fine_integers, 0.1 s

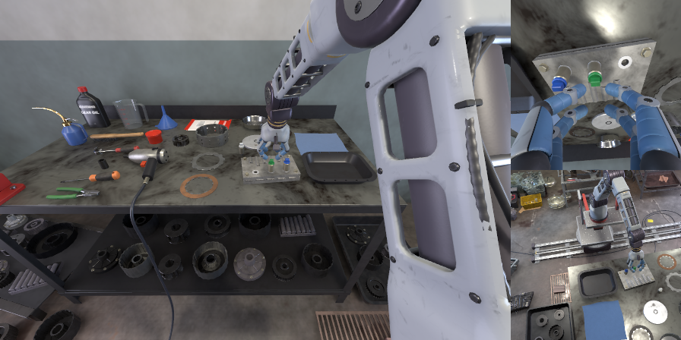R 965 128 106, 35 4 -94, 0 100 4, 27, tips 19 -21 146, 18 22 147, -18 21 146, -18 -21 146. Base. Camera 327 190 487, 81 0 -59, 0 -100 0
96495,12840,10627,92,27830,536,2708,1859,-2118,14617,1842,2190,14669,-1842,2104,14640,-1842,-2108,14626,0,0,0

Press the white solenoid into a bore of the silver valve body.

98426,14229,12638,62,27570,413,2912,1889,-2232,14615,1842,2257,14666,-1842,2161,14634,-1842,-2257,14627,3,-3,1
